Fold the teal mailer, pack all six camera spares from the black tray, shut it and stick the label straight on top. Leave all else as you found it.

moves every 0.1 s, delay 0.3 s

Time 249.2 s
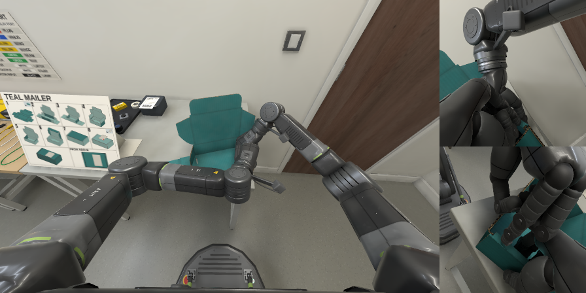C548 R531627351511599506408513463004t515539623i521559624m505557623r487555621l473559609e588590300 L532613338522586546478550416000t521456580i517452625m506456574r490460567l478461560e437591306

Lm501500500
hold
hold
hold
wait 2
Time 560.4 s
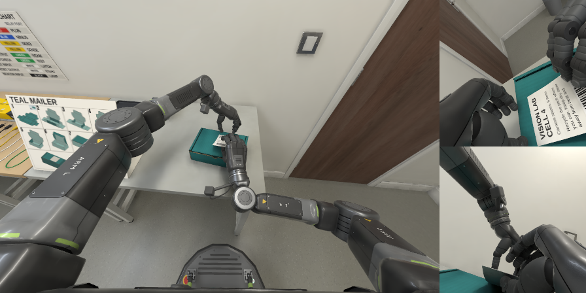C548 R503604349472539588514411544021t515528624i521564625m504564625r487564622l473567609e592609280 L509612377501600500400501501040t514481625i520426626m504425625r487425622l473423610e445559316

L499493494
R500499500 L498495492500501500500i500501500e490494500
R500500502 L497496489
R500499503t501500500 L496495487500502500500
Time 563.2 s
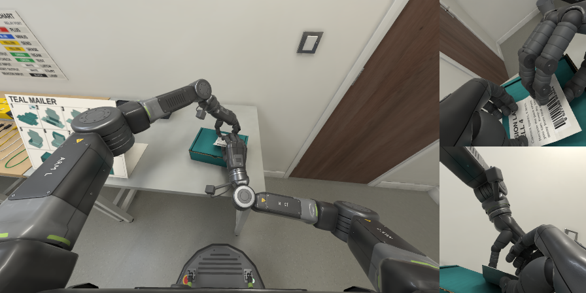C548 R504606350472539588514411544022t515527624i521564625m504564625r487564622l473567609e592609280 L507611368501600500400501504039t515481624i521427626m504426625r487425622l473423610e433558315

Lt500498500
Lt500493499i499503500m500502500
Lt500489499i499505500
R499499498 Lm500503500
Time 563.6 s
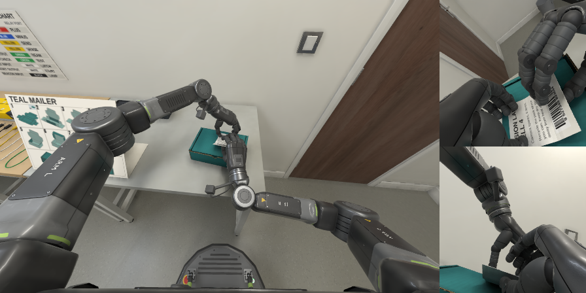C548 R504606351472539588514411544021t515528624i521564625m504564625r487564622l473567609e592609280 L507612368501600500400501504040t515481624i521425625m504426625r487425622l473423610e433558315

R499499497 Lt500496500i500503500m500502500
R498499495 Lt500502500i500501500
R498499495 Lt500504500i501500500m500499500
R498498494 Lt500505501i500499500
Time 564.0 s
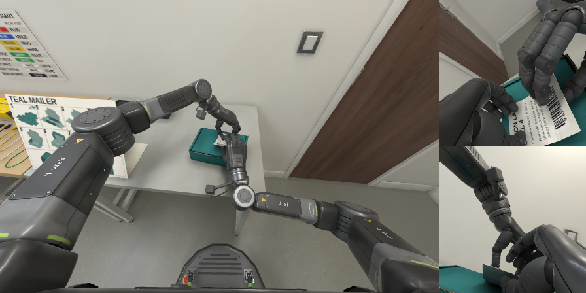C548 R504606350472539588514411544021t515528624i521564625m504564625r487564622l473567609e592609280 L507612368501600500400501504029t515471623i521428625m504427625r487425622l473423610e433558315

R499498495 Lt500505501
R499499496t500501500 Lt500504501
Lt500505501i500499501
hold
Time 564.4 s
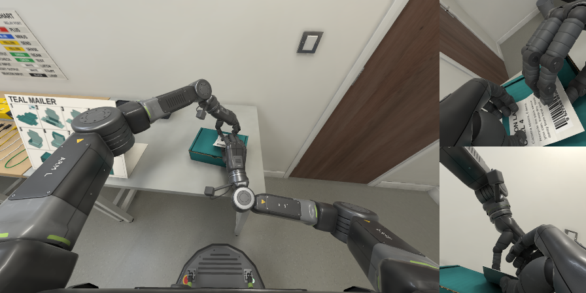C548 R503606349472539588514411544021t514528624i521564625m504564625r487564622l473567609e592610279 L507612368501600500400501504031t515474623i521428625m504427625r487425622l473423610e433558315

Lm500499501
Li500498500
Lt500503500
hold
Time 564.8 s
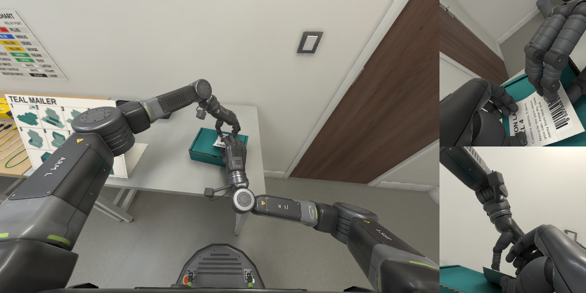C548 R503606348472539588514411544020t515529624i521564625m504564625r487564622l473567609e592610279 L507612368501600500400501504035t515477624i521428625m504427625r487425622l473423610e433558315

R499499498e500497502
R499499497
R499499496
R499500495
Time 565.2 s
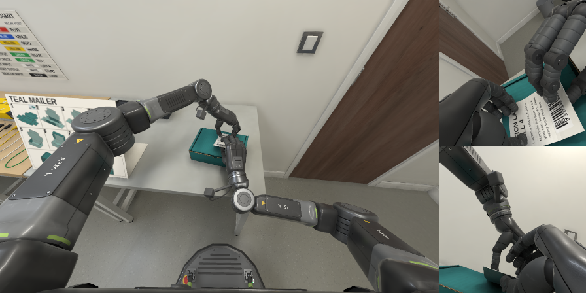C548 R503606348472539588514411544020t515529624i521564625m504564625r487564622l473567609e592610280 L507612368501600500400501504037t515479624i521427625m504427625r487425622l473423610e433558315

R498499494
R498499494
R498499494
R499499494
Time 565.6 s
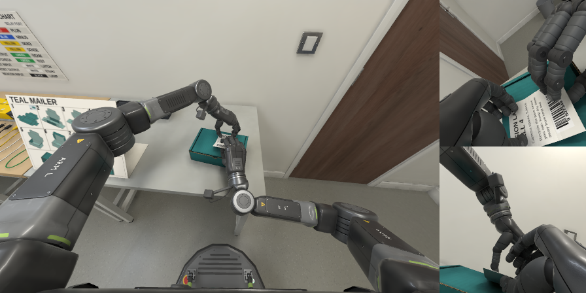C548 R503606347472539588514411544020t515529624i521564625m504564625r487564622l473567609e592610279 L507612368501600500400501504037t515479624i521427625m504426625r488425622l473423610e433558315

R498499494
R498499494
R498499495
R499499495
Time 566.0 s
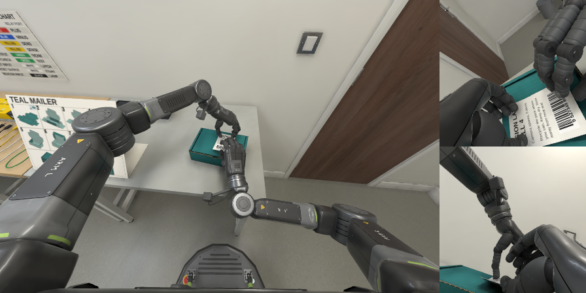C548 R502606345472539588514411544020t515529624i521564625m504564625r487564622l473567609e591611279 L507612368501600500400501504037t515479624i521427625m504426625r488425622l473423610e433558315

R499499496
R499499496
hold
hold
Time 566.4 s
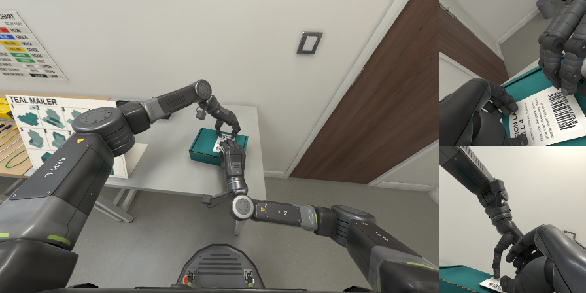C548 R502606343472539588514411544020t515529624i521564625m504564625r487564622l473567609e591611278 L507612368501600500400501504037t515479624i521427625m504426625r487425622l473423610e433558315

hold
R503496496t500498500i500503500m500503500r500503500l500502500 L498503496
R507493492t500497500m500504500r500504500l500503500 L498503494
R511490488t500494500i500506500m500506500r500506500l500506500 L497503492
R512488486t501497500i500503500m500503500r500503500l500503500 L497503490
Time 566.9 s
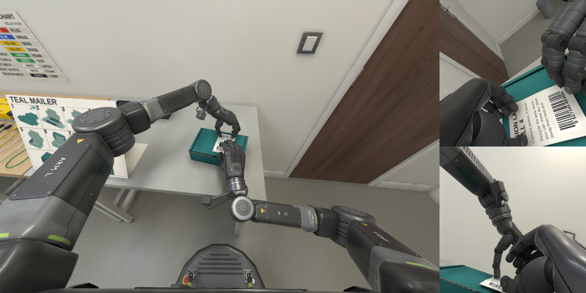C548 R502606342472539588514411544020t515529624i521564625m504564625r487564622l473567609e591612278 L507612368501600500400501504037t515479624i521427625m504426625r487425622l473423610e433558315

R513486484t501493500i500507500m500507500r500507500l500507500e514494496 L497503489
R513486483t500498500i500502500m500503500r500502500l500502500 L496503489
R514486483t500493500i500507500m500507500r500507500l500507500 L496503489
R514486484t500498500i500502500m500502500r500502500l500502500 L497504489
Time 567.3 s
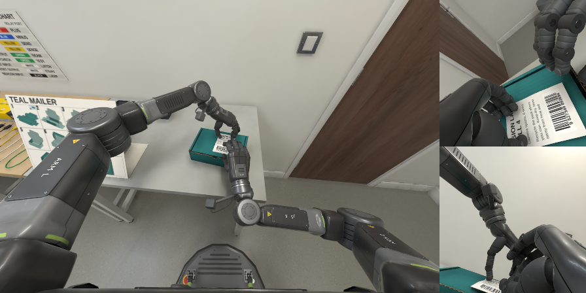C548 R506602338472539588514411544031t515524624i521570625m504569625r487570622l473572609e596610275 L507612366501600500400501504038t515479624i521427625m504427625r487425622l473423610e430558314

R513486484t500493500i500507500m500507500r500507500l500507500 L497503489
R512488486t500498500i500502500m500502500r500502500l500502500 L497503490
R510491488t500493500i500507500m500506500r500507500l500507500 L497503492
R507493491t500493500i500506500m500506500r500506500l500506500 L497503493
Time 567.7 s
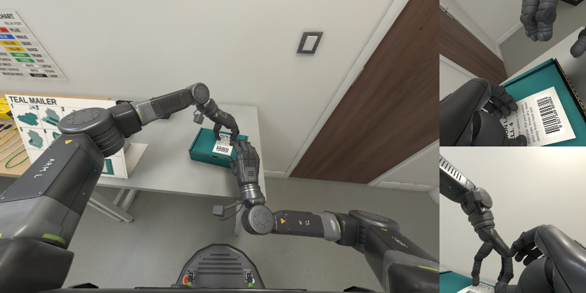C548 R512597331472539588514411544042t515519624i521575625m504576625r487576622l473578609e602608272 L506612362501600500400501504038t514479624i520426625m504427625r488425622l473423610e426558313

R504496495l500504500
Rl500501500
R499499499
hold
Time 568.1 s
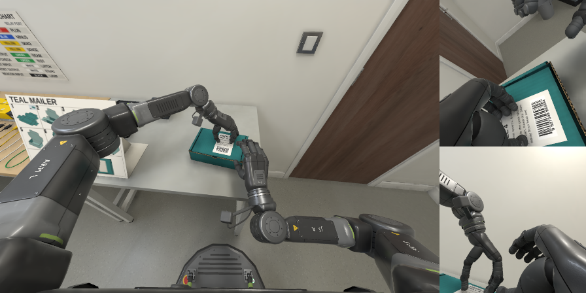C548 R516594327472539588514411544057t515511624i521583625m504583625r487584622l473586609e605607270 L505612360501600500400501504038t515480624i520426625m504427625r487425622l473423610e424558313

R499499499
L499502497e500497500
L498503494
L498503492
L497503490
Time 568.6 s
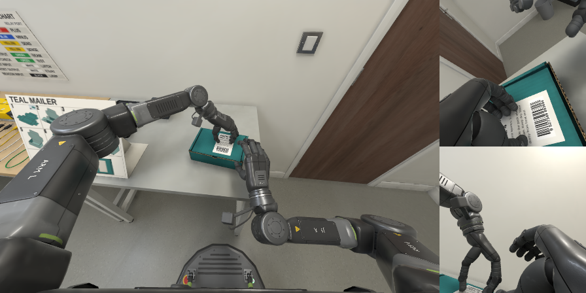C548 R516593327472539588514411544060t515509624i521584625m504584625r487585622l473587609e605607270 L505612360501600500400501504038t515480624i520426625m504427625r488425622l473423610e424558313

L496503489t500501500
L496503487i501499500m500498500
L496503487
L496503487m500498501
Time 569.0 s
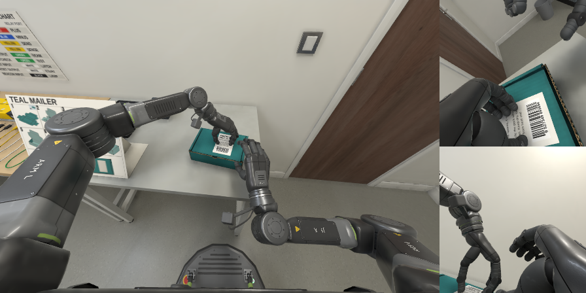C548 R516593327472539588514411544060t515509624i521584625m504584625r487585622l473587609e605607270 L504612358501600500400501504038t515480624i521426625m504427625r487425622l473423610e422557313

L496503487
L496503487i500500501
L496503488m501499501
L497504489
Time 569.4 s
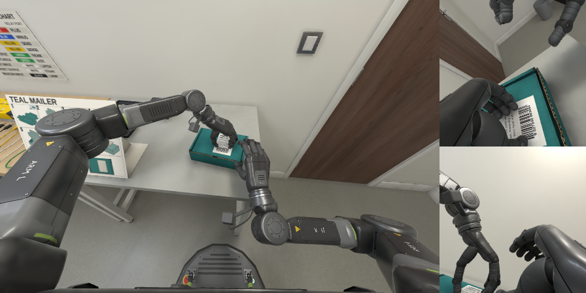C548 R516593327472539588514411544060t515509624i521584625m504584625r487585622l473587609e605607270 L503612353501600500400501504040t515480624i521426625m504426625r487425622l473423610e418557311

L497504490
L497504491
L497504493
L498504495499501501500
